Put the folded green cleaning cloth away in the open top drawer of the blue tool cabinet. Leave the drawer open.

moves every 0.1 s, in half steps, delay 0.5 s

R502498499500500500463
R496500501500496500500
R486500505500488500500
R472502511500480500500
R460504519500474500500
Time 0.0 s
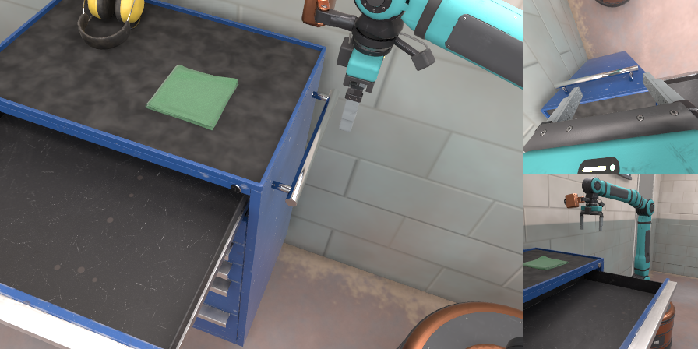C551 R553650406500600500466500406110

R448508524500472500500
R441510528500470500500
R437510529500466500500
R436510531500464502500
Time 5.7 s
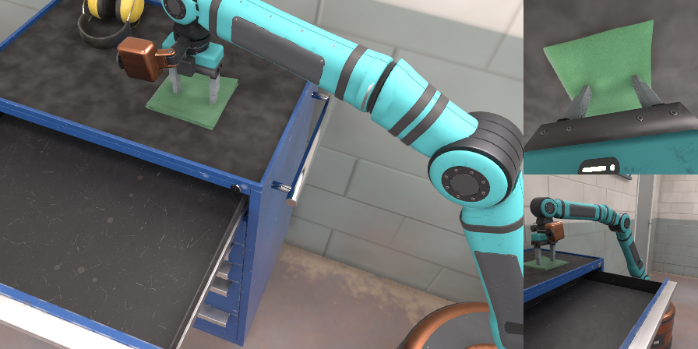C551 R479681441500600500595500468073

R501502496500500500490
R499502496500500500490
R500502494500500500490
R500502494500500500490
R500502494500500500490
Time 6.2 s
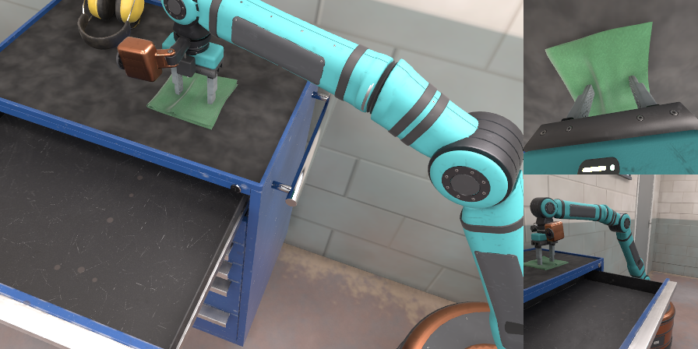C551 R479681441500600500594500467060

R499502496500500500490
R499502496500500500490
R499502496500500500490
R500502494500500500490
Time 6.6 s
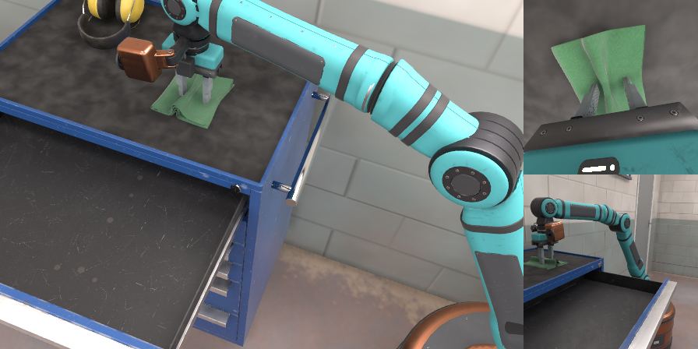C551 R479681440500600500594500467040

R500502494500500500490
R501502496500500500492
R501502496500500500494
hold
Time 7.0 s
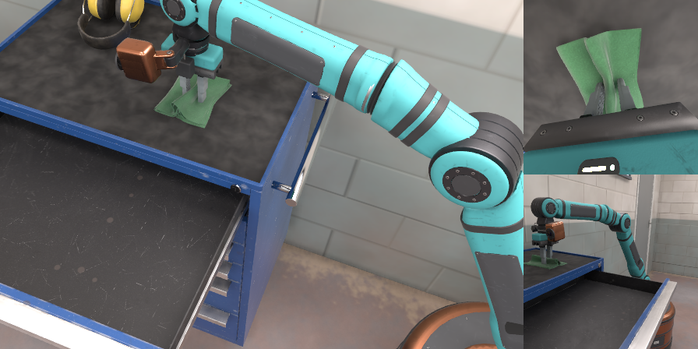C551 R478681440500600500594500467021

R500504498
hold
hold
hold
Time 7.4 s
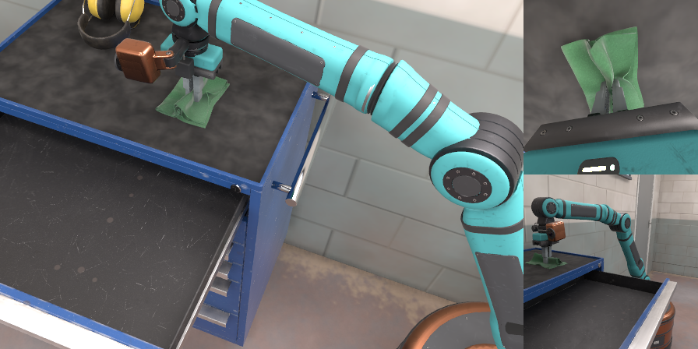C551 R478681439500600500594500467008

R500486494
R499466489
R495438478
R490418466
R481412444
R472418423
R465436402
R461458389
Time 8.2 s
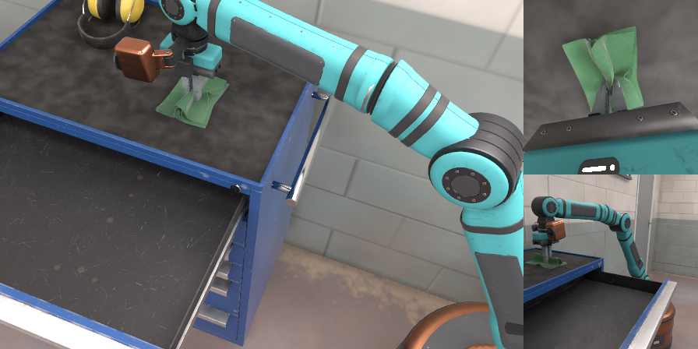C551 R478679439500600500594500467007

R458480382
R457490379
R457496379
R457498379
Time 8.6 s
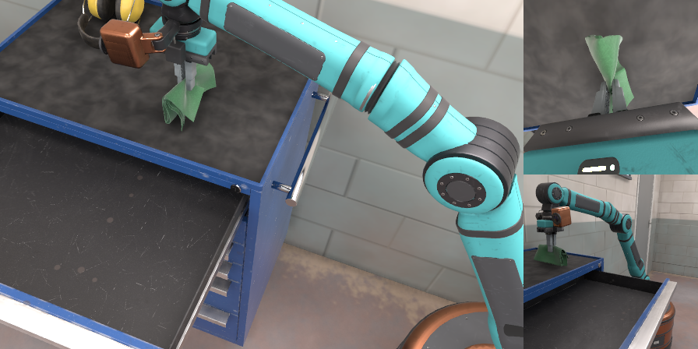C551 R475665430500600500594500467008

R457500379
R459504380
R461524387
R466550400
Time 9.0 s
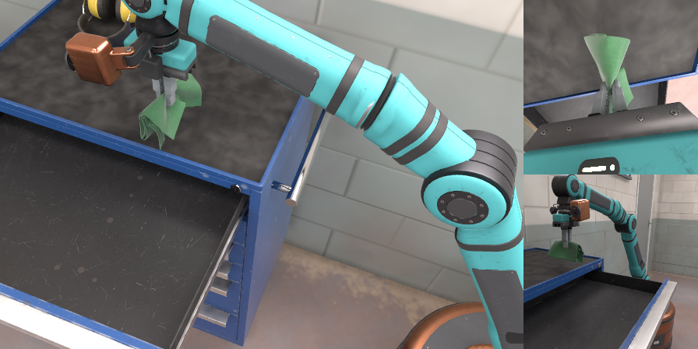C551 R468660411500600500594500467008

R475582428
R485602453500502502500
R492616475
R498618485
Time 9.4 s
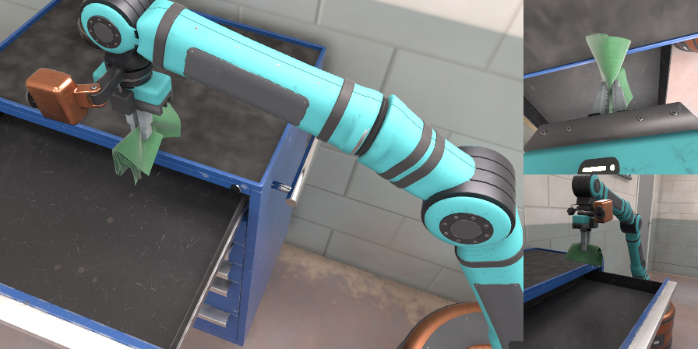C551 R460660390500600500594500467008

R495610480
R491598469
R486574457
R484556448500500500500
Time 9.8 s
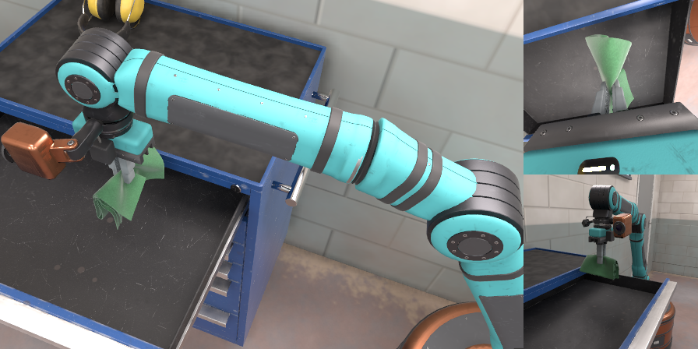C551 R455673375500600500594500466008

R483540446
R482534448
R483526454
R487522462
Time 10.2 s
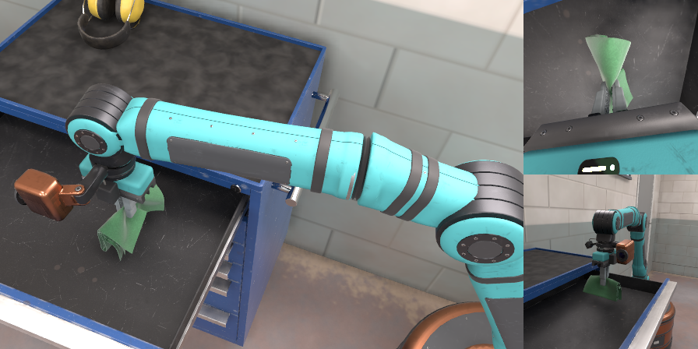C551 R453693371500600500594500466008

R491516469
R494512476
R496506484
hold
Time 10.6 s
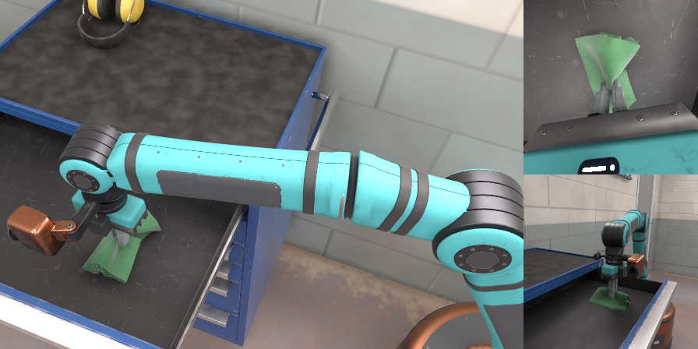C551 R450703362500600500594500466008

hold
hold
R501500502
R501504502
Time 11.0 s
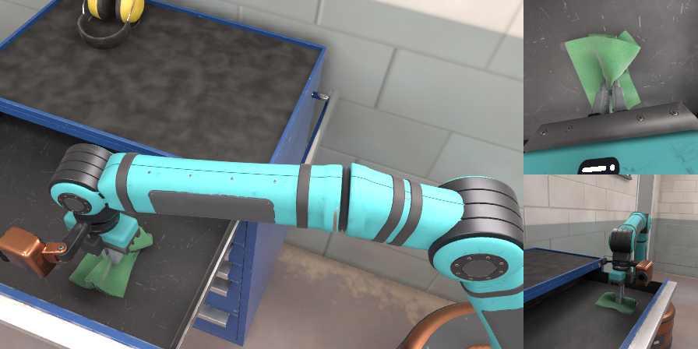C551 R448706356500600500594500466007

R502508500
R504512501
R502496500
hold
hold
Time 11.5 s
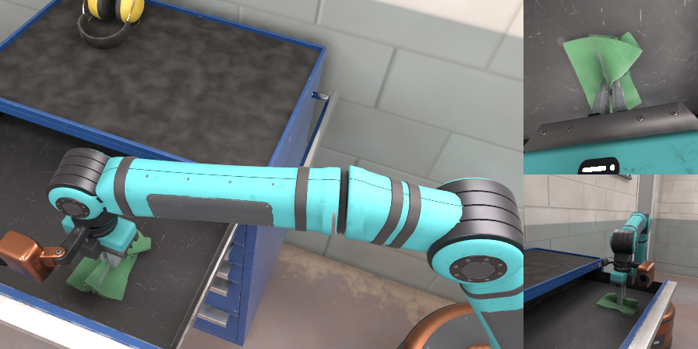C551 R447707355500600500594500466007

hold
hold
hold
R502500500500500500522
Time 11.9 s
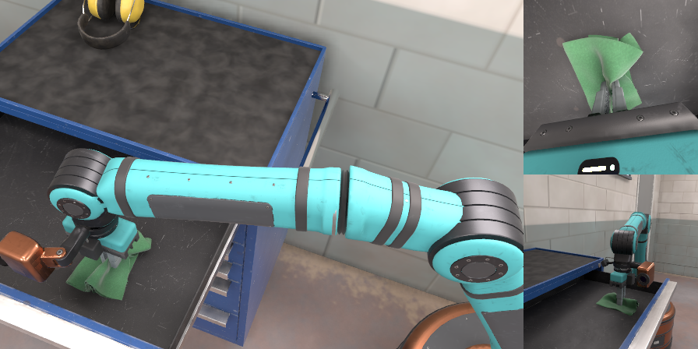C551 R447707355500600500594500466007

R502500499500500500540
R502500499500500500540
R502498499500500500540
R500496498500500500532
hold
R501496496
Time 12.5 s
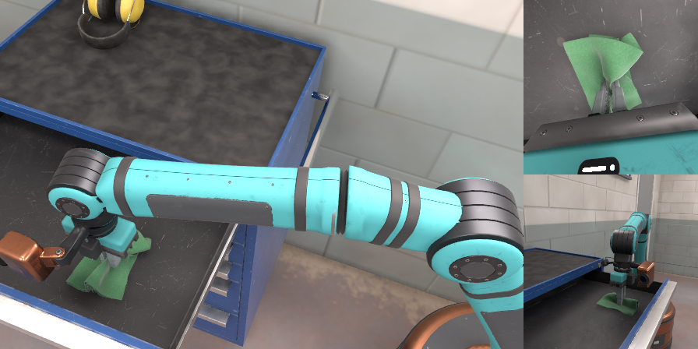C551 R447707355500600500594500466016

R502494499
R502478499
R502456500
R502420500
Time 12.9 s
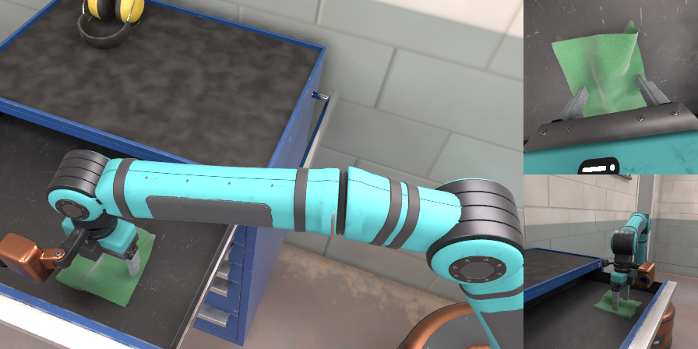C551 R447707355500600500594500466088

R502392500
R502374500
R502374500
R502390500
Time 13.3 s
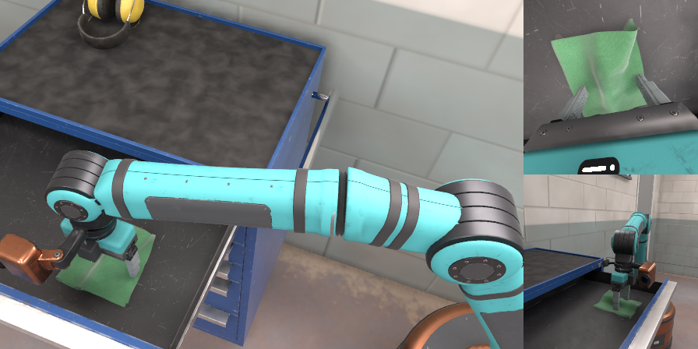C551 R447707354500600500594500466088

R504412501
R504446501
hold
R502492500
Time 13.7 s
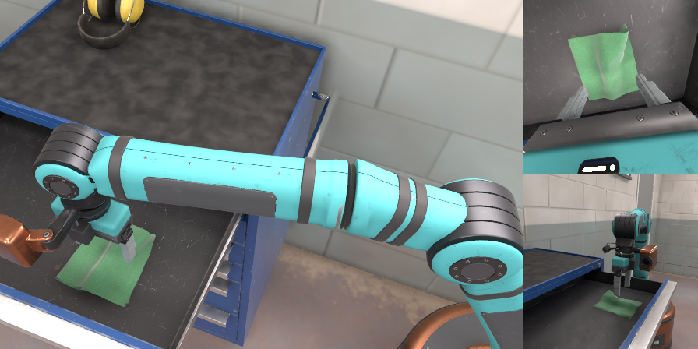C551 R447690354500600500594500466088

hold
hold
hold
hold
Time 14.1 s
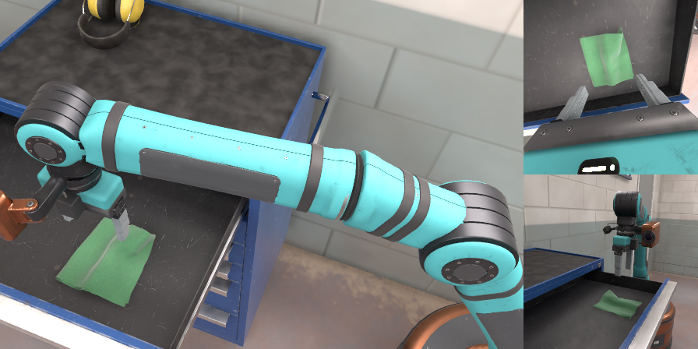C551 R447674354500600500594500466088

R504496501
R505494503
hold
hold
R504496501
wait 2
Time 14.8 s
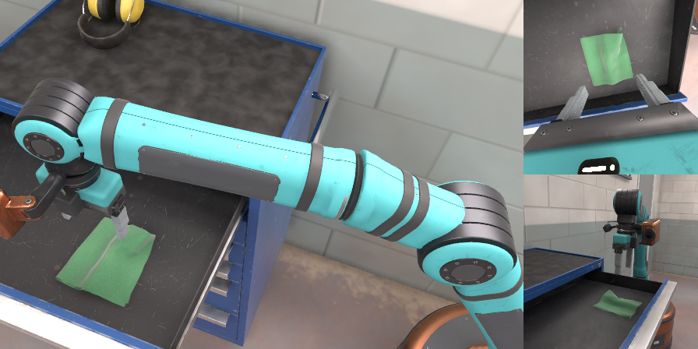C551 R447674354500600500594500466088

hold
hold
hold
hold
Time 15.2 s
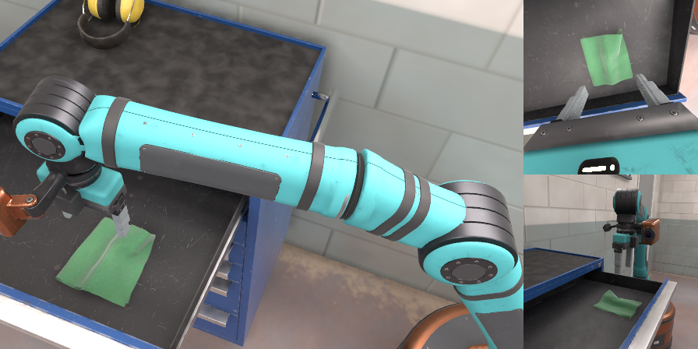C551 R447673354500600500594500466088

hold
hold
hold
hold
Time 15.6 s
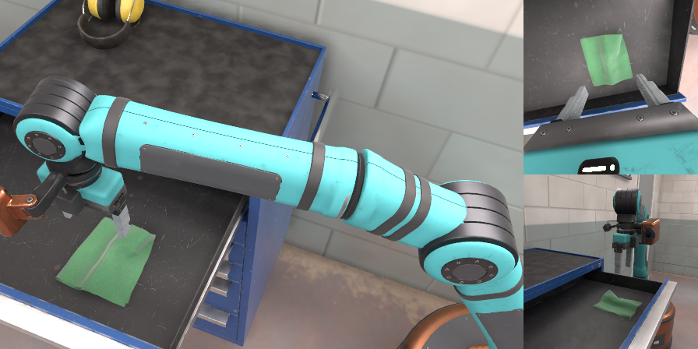C551 R447673354500600500594500466088

hold
hold
hold
hold
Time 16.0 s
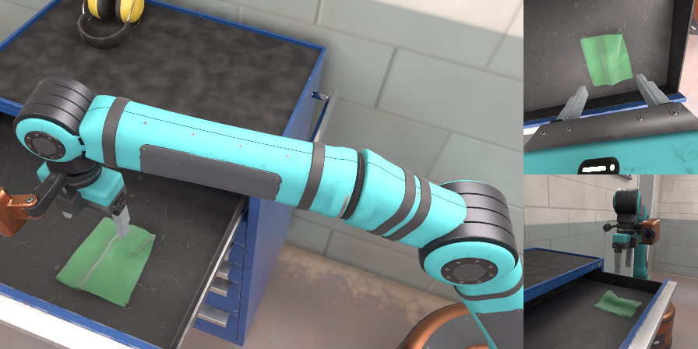C551 R447673354500600500594500466088

done
